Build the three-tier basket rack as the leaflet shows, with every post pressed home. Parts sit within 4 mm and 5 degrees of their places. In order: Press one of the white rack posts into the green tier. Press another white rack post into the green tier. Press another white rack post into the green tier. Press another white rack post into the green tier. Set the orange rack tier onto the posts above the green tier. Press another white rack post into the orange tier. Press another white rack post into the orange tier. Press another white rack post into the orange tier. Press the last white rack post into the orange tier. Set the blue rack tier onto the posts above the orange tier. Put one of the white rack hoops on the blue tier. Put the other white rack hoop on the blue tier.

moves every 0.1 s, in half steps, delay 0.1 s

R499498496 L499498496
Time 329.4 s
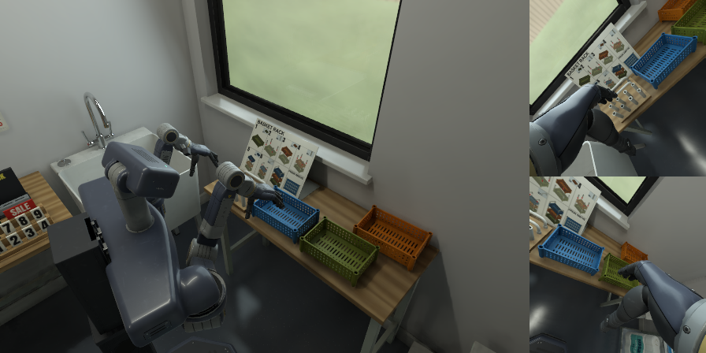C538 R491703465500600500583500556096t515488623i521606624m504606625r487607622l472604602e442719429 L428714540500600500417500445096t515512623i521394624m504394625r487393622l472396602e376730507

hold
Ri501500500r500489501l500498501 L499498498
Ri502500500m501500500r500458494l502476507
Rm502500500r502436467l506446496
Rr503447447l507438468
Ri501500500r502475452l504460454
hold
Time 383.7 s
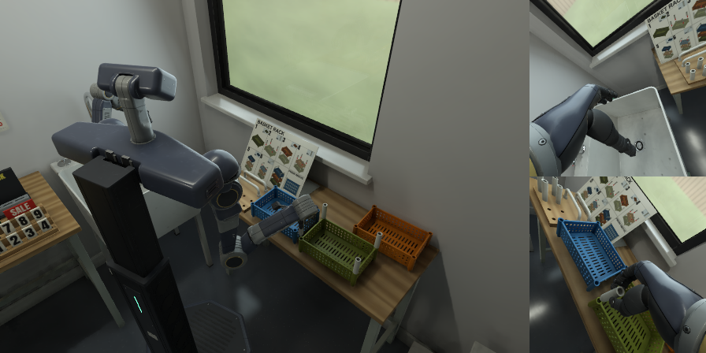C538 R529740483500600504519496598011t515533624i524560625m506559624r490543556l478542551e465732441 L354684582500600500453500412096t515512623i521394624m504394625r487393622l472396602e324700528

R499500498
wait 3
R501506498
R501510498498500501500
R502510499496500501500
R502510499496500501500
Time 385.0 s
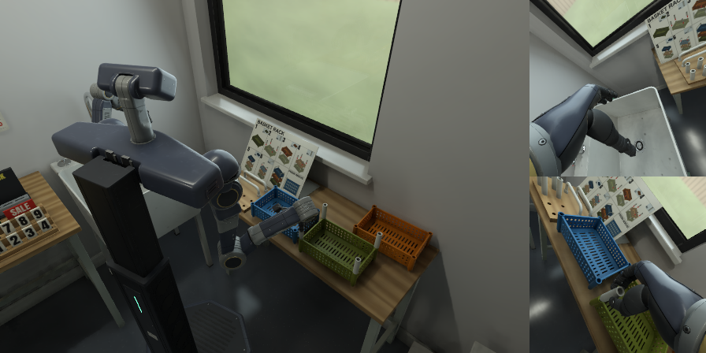C538 R529745484500600501519499598011t515533624i524560625m506559624r490543556l478542551e464732441 L354684582500600500453500412096t515512623i521394624m504394625r487393622l472396602e324700528

R499512498
R499512498t502513496i498491497m500496499
R501510498
R501510496
R499510496
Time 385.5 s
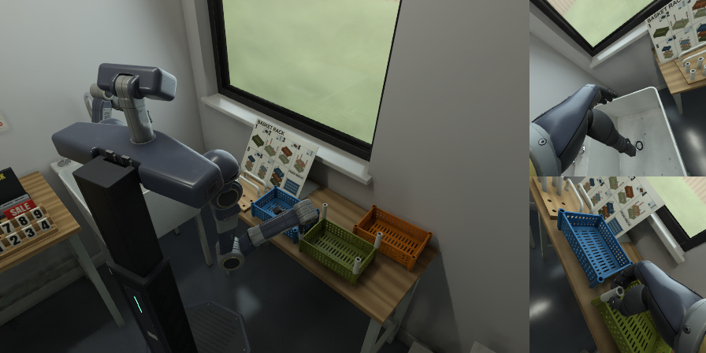C538 R529748484500600501519499598011t515533624i524560625m506559625r490543556l478542551e463732440 L354684582500600500453500412096t515512623i521394624m504394625r487393622l472396602e324700528

R499514496
R499518498
R499500498
R499498496
hold
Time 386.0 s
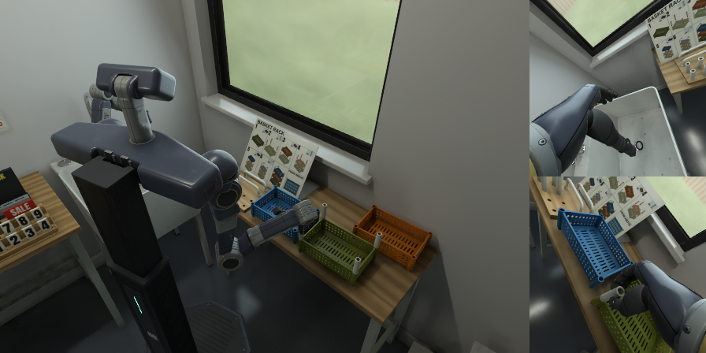C538 R529748484500600501519499598011t515534624i524560625m506559625r490543556l478542551e463732440 L354684582500600500453500412096t515512623i521394624m504394625r487393622l472396602e324700528

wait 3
Rt501506498i499495498m500498499
Rt500499500i500499500m500499500
Rt500498500i500502500m500502500
Rt500497500i500503500m500503500
Rt500497500i500504500m500504500
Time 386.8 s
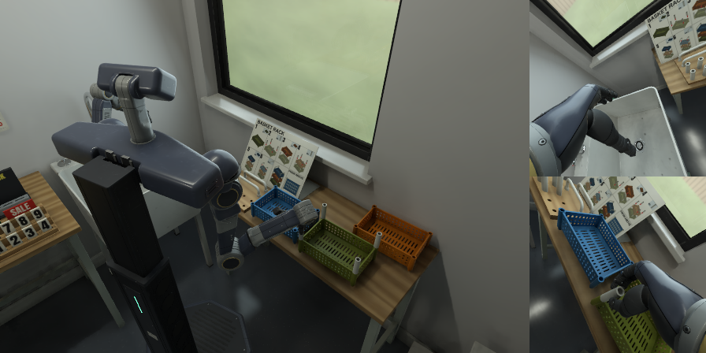C538 R529748484500600501519499598014t515532624i525562625m506560625r490543556l478542551e462732440 L354684582500600500453500412096t515512623i521394624m504394625r487393622l472396602e324700528

Rt500493500i500508500m500510500r500499502l500499501
Ri499507500m500510500r500497503l501497503
Rm500507500r500498506l501498505
Ri499501500m500502500r500499504l500499503
Rr500500503l500500502
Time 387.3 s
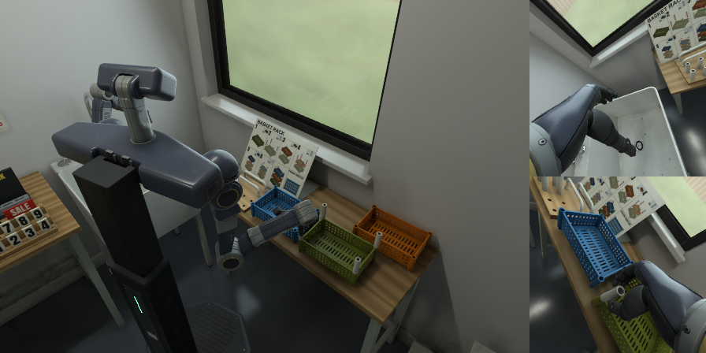C538 R529749483500600501519499598030t515525624i524570625m506570625r490540560l479539555e462732440 L354684582500600500453500412096t515512623i521394624m504394625r487393622l472396602e324700528

R499494498r500500502l500500502
R500484500
R500468500r500500502
R501454498r500500502l500500502
R503440495
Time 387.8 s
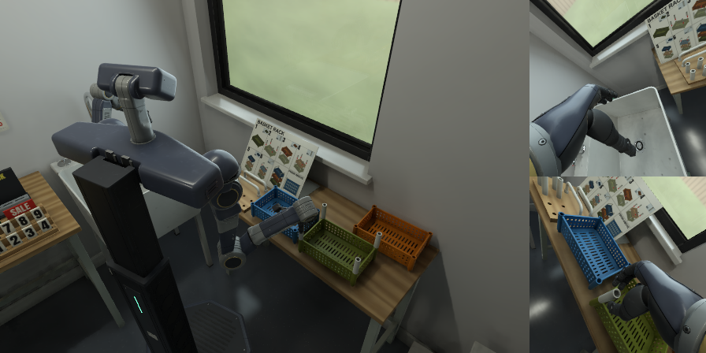C538 R529745484500600501519499598030t515524624i523569625m506570625r490541563l478539557e464732441 L354684582500600500453500412096t515512623i521394624m504394625r487393622l472396602e324700528

R501430496r500500502
R499428498l500500501
R500436500
R502446499e550490506
R499456498e549492475
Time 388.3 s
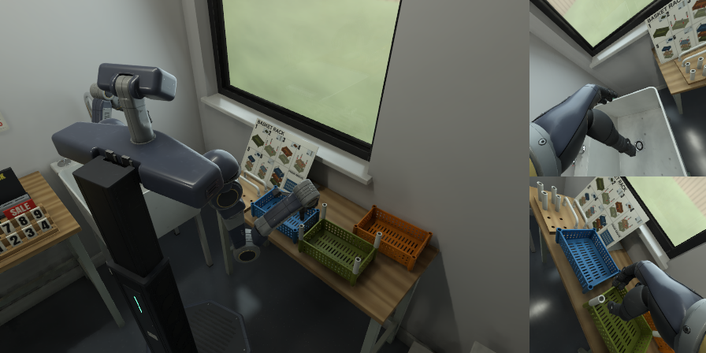C538 R529726484500600501519499598030t515524624i523569625m506570625r490541566l478539559e476730447 L354684582500600500453500412096t515512623i521394624m504394625r487393622l472396602e324700528

R499472496e536494465
R499488496e519496480
R499494498e508498493
Re504498499
hold
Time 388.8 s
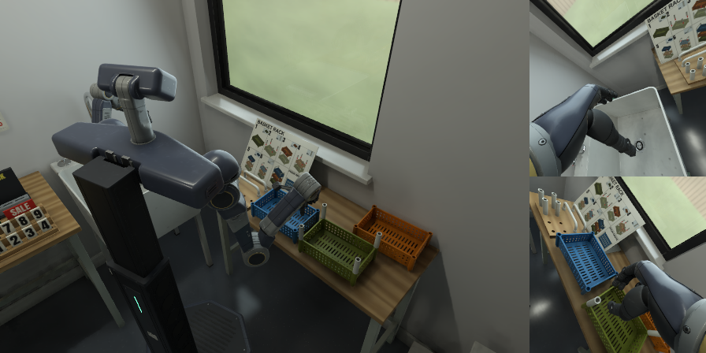C538 R529720483500600501519499598030t515524624i523569625m506570625r490541566l478539559e484729442 L354684582500600500453500412096t515512623i521394624m504394625r487393622l472396602e324700528

hold
hold
B501497498
B502488491
B505475481
R509504495501500502500 B507462471
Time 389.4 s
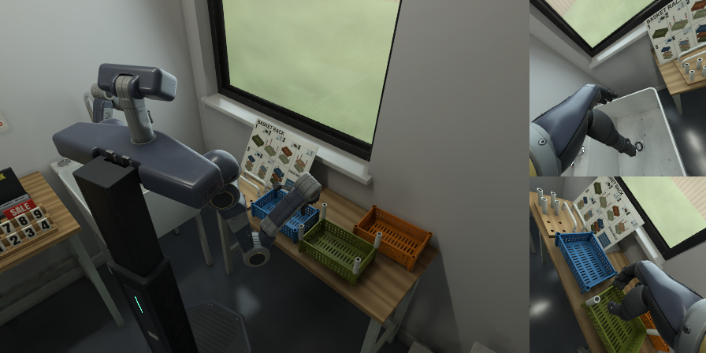C538 R531720482500600501520499598030t515524624i523569625m506570625r490541566l478539559e486729440 L357684582500600499452500412096t515512623i521394624m504394625r487393622l472396602e327700529

B509452464
B509445459
B510441456
B510440455
B509442456
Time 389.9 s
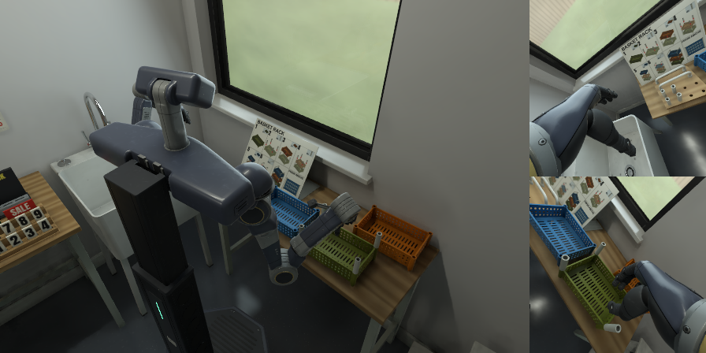C538 R562721455499600501534499594030t515524624i523569625m506570625r490541566l478539559e510729420 L404684578500600500440499420096t515512623i521394624m504394625r487393622l472396602e365700530

B508448460
B508457467
B506468475
B504480485
B502492494
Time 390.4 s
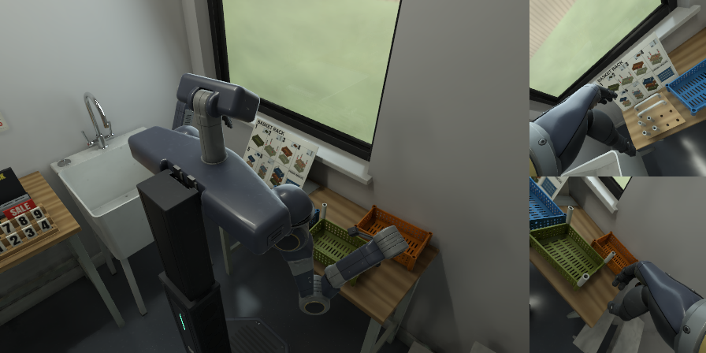C538 R585721425499600502546499589030t515524624i523569625m506570625r490541566l478539559e530729397 L445683568499600500430499429096t515512623i521394624m504394625r487393622l472396602e402700526

hold
hold
hold
hold
R506504498t500498500i500502500m500501500
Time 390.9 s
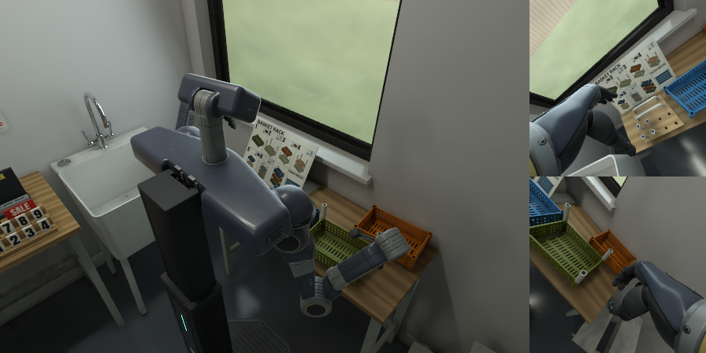C538 R587720422500600501547499588030t515524624i523569625m506570625r490541566l478539559e532729395 L449684568500600499429500430096t515512623i521394624m504394625r487393622l472396602e405700525

R508510514500502500500t500490500i500510500m500510500
R513516532t500481500i500518500m500518500
R523524550500504500500t500479500i500520500m500520500
R532530566500506500500
R537536577500508500500
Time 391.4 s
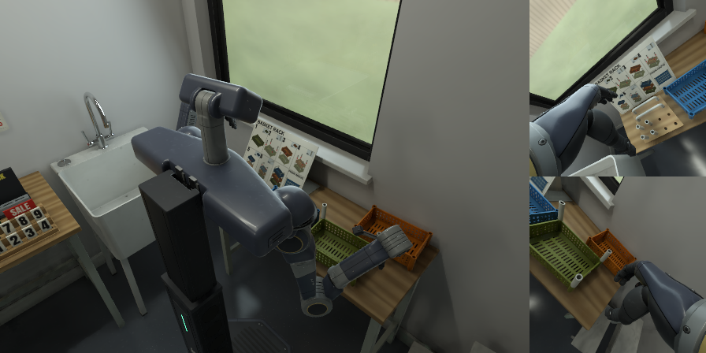C538 R590723427499600501548499587055t515512624i524582625m506582625r490541566l478539559e531729396 L450684567500600500429500430096t515512623i521394624m504394625r487393622l472396602e405700525

R540538582501508498500
R543542585501508498500
R544544587499510498500
R545540589499510498500
R543538590501508498500
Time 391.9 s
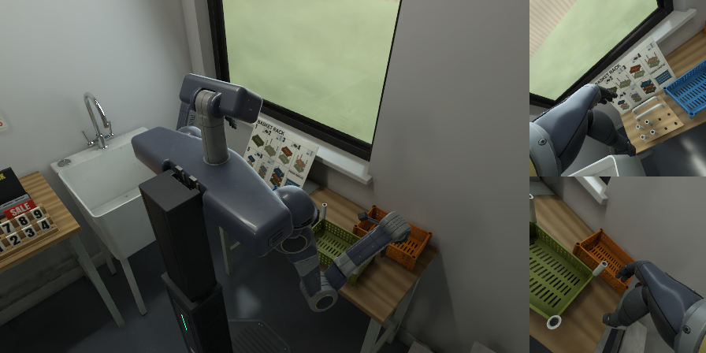C538 R601734449499600501555500584076t515501624i524592625m506592625r490541566l478539559e535728401 L450684567500600500429500430096t515512623i521394624m504394625r487393622l472396602e405700525

R545538589501508498500
R546538589501510498500
R546540587501510498500
R543540585501508498500
R537536577501508498500
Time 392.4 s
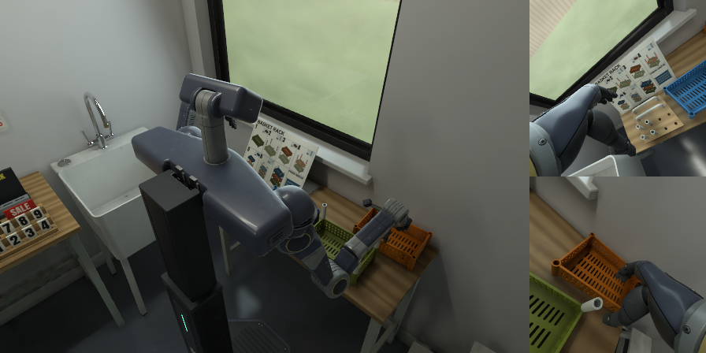C538 R615747477499600500562501578076t515501624i524592625m506592625r490541566l478539559e545723409 L450684567500600500429500430096t515512623i521394624m504394625r487393622l472396602e405700525

R532530566501508498500
R525522549
R518514534502504499500
R511508518
R504502505
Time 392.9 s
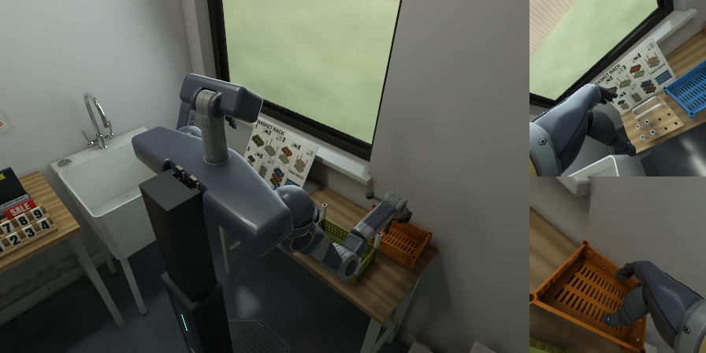C538 R622754493500600500566501575076t515501624i524592625m506592625r490541566l478539559e552716419 L450684567500600500429500430096t515512623i521394624m504394625r487393622l472396602e405700525

R502500499
hold
hold
hold
R501516498t500493500i500508500m500508500
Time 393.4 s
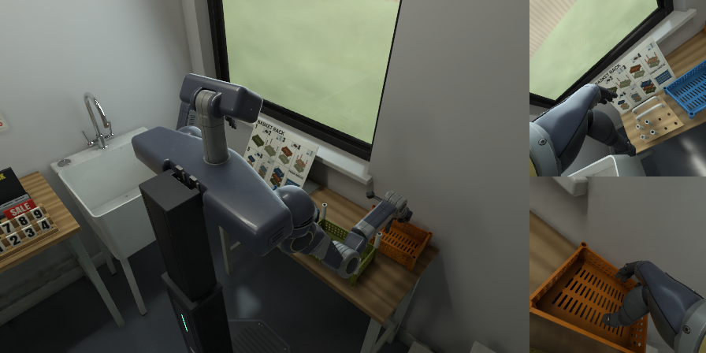C538 R623755495500600500567500575076t515501624i524592625m506592625r490541566l478539559e553715420 L450684567500600500429500430096t515512623i521394624m504394625r487393622l472396602e405700525

R501536498t500490500i500511500m500511500
R503554497
R507562496
R505552496501502498500
R501534498
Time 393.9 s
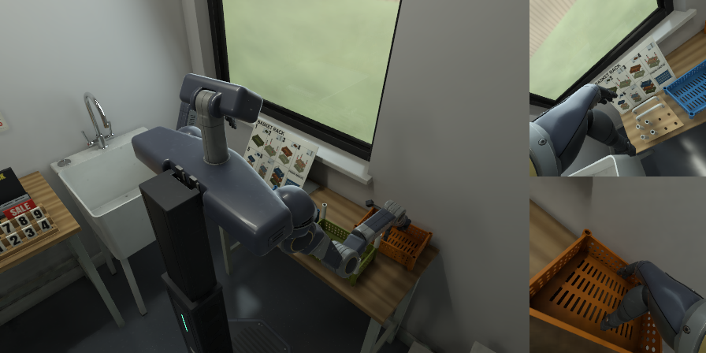C538 R624766494500600500566500575096t515491624i524603625m506603625r490541566l478539559e552716420 L450684567500600500429500430096t515512623i521394624m504394625r487393622l472396602e405700525

R499518498
R499504498500500500500
R499498498
hold
Rt500494498i498509497m498509500
Rt499484493i499507497m498515496
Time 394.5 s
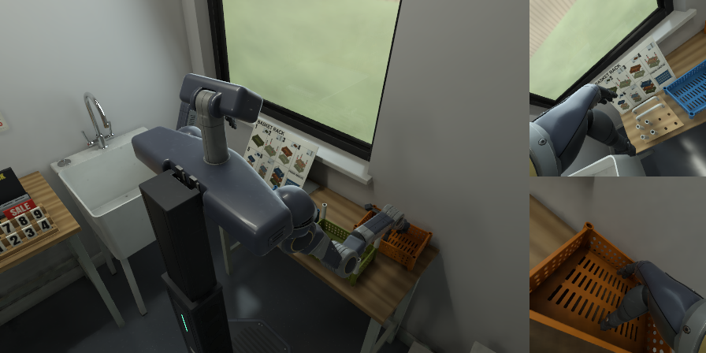C538 R625771494501600500567499574096t515491624i524603625m506603625r490541566l478539559e552716420 L450684567500600500429500430096t515512623i521394624m504394625r487393622l472396602e405700525

Rt499483493i499507497m498515496
Ri501506497m499512497
Rt499495497m500507498
Rt496491494m500510497
Rt495488492i500506497m500513495
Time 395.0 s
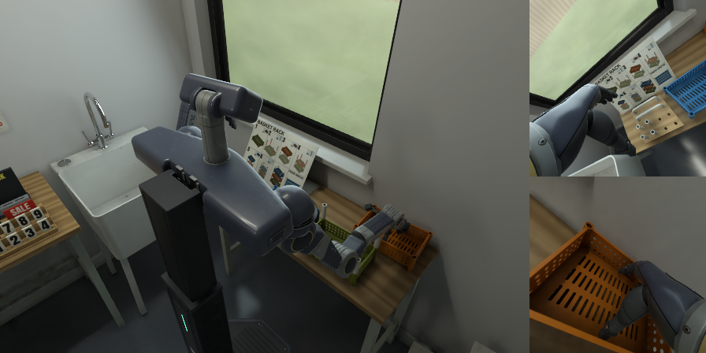C538 R625771494501600500567499574096t513479619i523609623m504617623r490541566l478539559e552716420 L450684567500600500429500430096t515512623i521394624m504394625r487393622l472396602e405700525

Rt497487492i500506497m500515493
Ri500506497m500515493
Rt503487493i500506497m500515492
Rt504487493i500506497m499515492
hold
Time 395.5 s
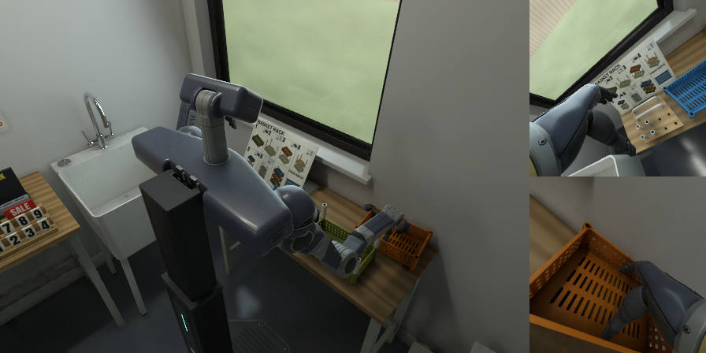C538 R625771494500600500567499574096t509480619i523612622m504620623r490541566l478539559e552716420 L450684567500600500429500430096t515512623i521394624m504394625r487393622l472396602e405700525

hold
hold
hold
R498496499
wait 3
R499488498
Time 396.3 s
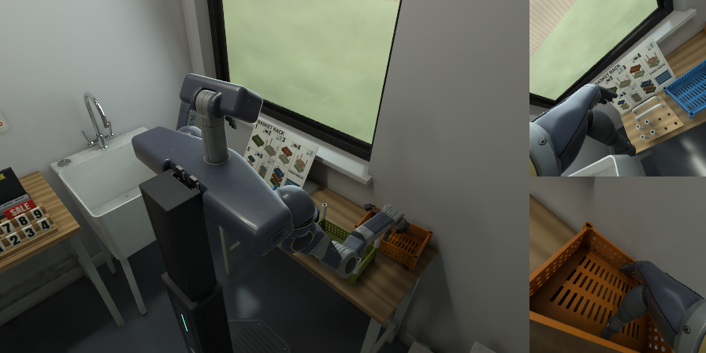C538 R625771494500600500567500574096t511481620i522614621m504621623r490541566l478539559e552716420 L450684567500600500429500430096t515512623i521394624m504394625r487393622l472396602e405700525

R499478496
R501472496
R499472496
R499480498
hold
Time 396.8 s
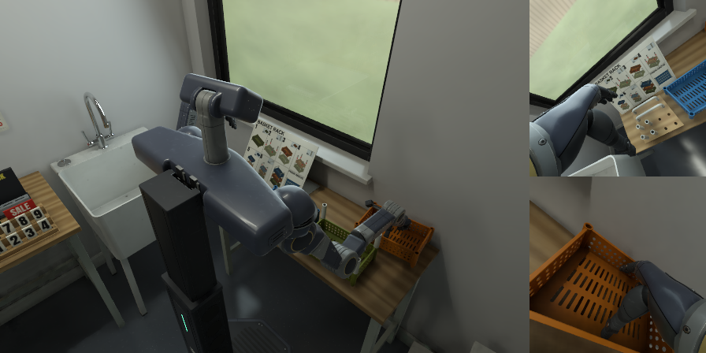C538 R625766494501600500567499574096t511481620i522614621m504621623r490541566l478539559e552716420 L450684567500600500429500430096t515512623i521394624m504394625r487393622l472396602e405700525

hold
hold
R499496496
R499490496
R499478496
R499464496
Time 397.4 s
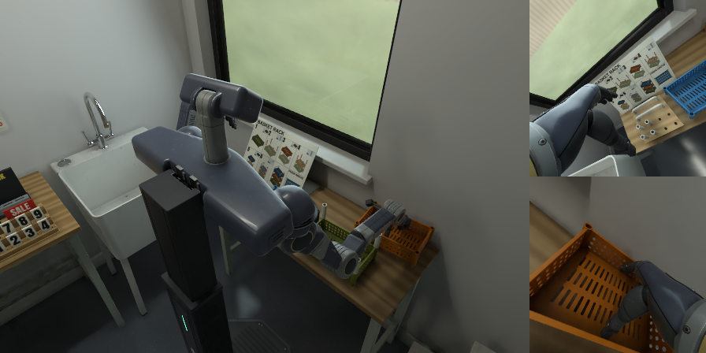C538 R624765494501600500567499574096t511481620i522615620m504621623r490541566l478539559e552716420 L450684567500600500429500430096t515512623i521394624m504394625r487393622l472396602e405700525

R501450496e513492496
R501438496
R501426496
R494416495
R481410493
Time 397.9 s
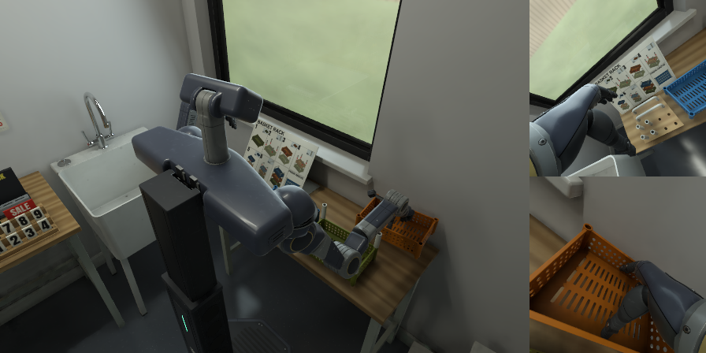C538 R625751494501600500567499574096t511481620i522615620m504621623r490541566l478539559e554715419 L450684567500600500429500430096t515512623i521394624m504394625r487393622l472396602e405700525

R464414490
R446422486
R430442483501500502500
R415466481
R408484479499502502500
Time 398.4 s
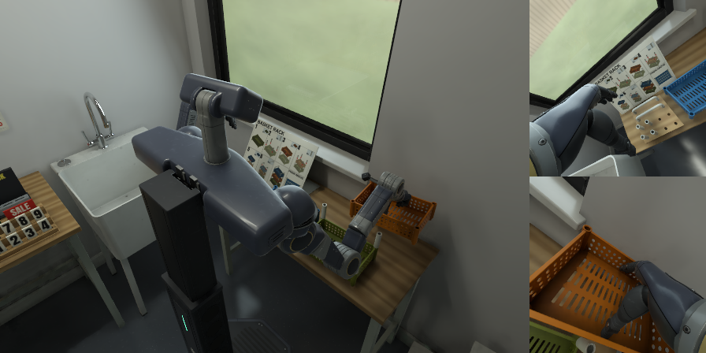C538 R613729491501600501567499574096t511481620i522615620m504621622r490541566l478539559e553716418 L450684567500600500429500430096t515512623i521394624m504394625r487393622l472396602e405700525

R408492479
R410496478501500504500
R408496477
R408494477
R413494479499500502500
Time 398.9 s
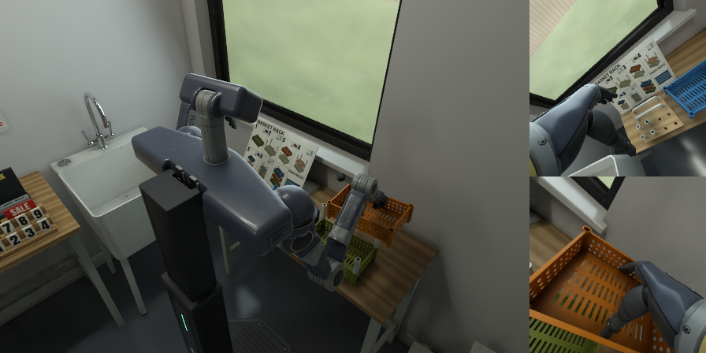C538 R589727485499600502568499573096t511481620i522615620m504621622r490541566l478539559e540724413 L450684567500600500429500430096t515512623i521394624m504394625r487393622l472396602e405700525

R422496483
R435500485
R451502487501500502500
R466502489
R479504493
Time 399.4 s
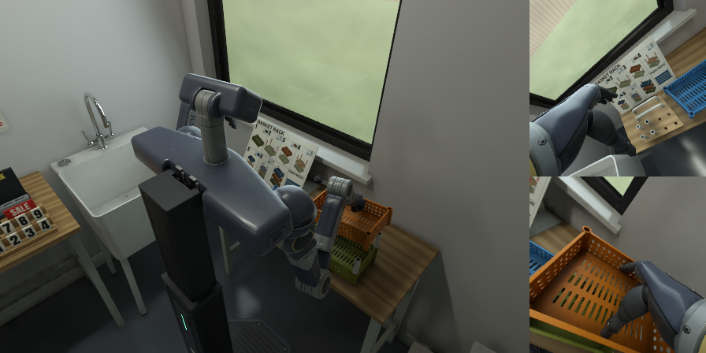C538 R570726481499600502568500573096t511481620i522615620m504621622r490541566l478539559e531728409 L450684567500600500429500430096t515512623i521394624m504394625r487393622l472396602e405700525

R491504496
hold
hold
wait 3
R501500496
hold
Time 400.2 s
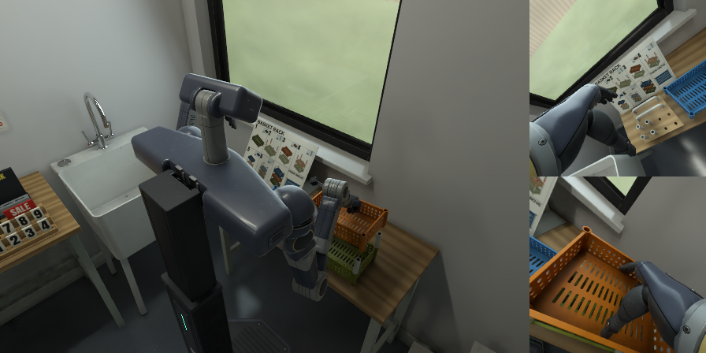C538 R566727481498600502568500573096t511481620i522615620m504621622r490541566l478539559e529729408 L450684567500600500429500430096t515512623i521394624m504394625r487393622l472396602e405700525

hold
hold
R498500494
R498502492502502501500
R495504491506502505500
R494508487506500507500
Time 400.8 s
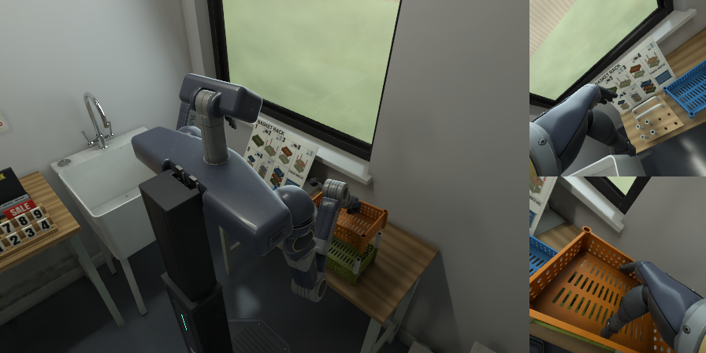C538 R566727480498600502569500573096t511481620i522615620m504621622r490541566l478539559e528729407 L450684567500600500429500430096t515512623i521394624m504394625r487393622l472396602e405700525

R492508488506500505500
R493506490506500505500
R495504491
R498504492502500501500
R498506494
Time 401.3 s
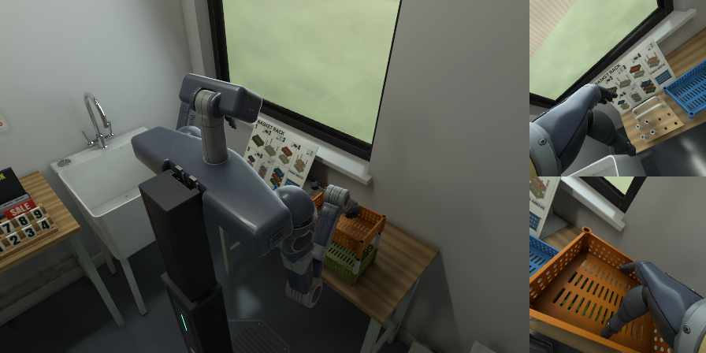C538 R564730478493600507569500572096t511481620i522615620m504621622r490541566l478539559e524731404 L450684567500600500429500430096t515512623i521394624m504394625r487393622l472396602e405700525

R501510496
R501516496
R499518498
R499518498
R499514498
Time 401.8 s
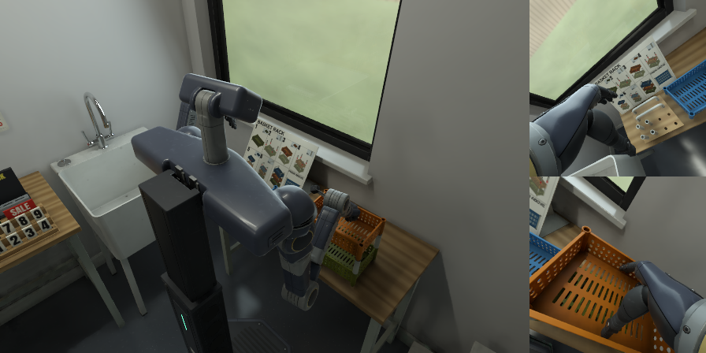C538 R564733478493599508569499572096t510481620i523615620m504622622r490541566l478539559e520731402 L450684567500600500429500430096t515512623i521394624m504394625r487393622l472396602e405700525

R499508496
hold
hold
hold
Lr500502500
Li501500500m501500500r500520501l501508504
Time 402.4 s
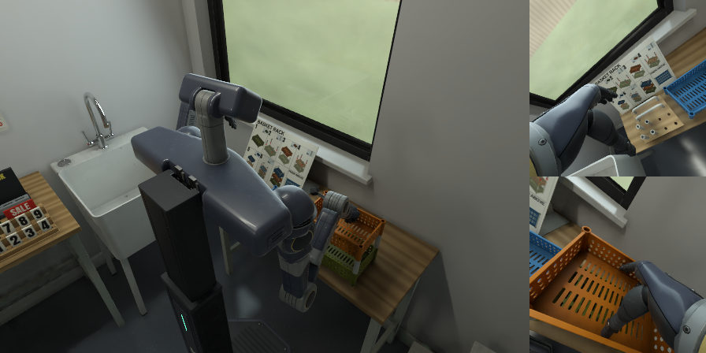C538 R564735478493599508569499572096t511481620i522615620m504622622r490541566l478539559e519731401 L450684567500600500429500430096t515512623i521394624m504394625r487393622l472396602e405700525

Li502500500r501552487l503537506
Lm502500500r502563458l507561486
Li502500500r502544447l507556457
Lr502516459l505528452
Lr501502485l501504470
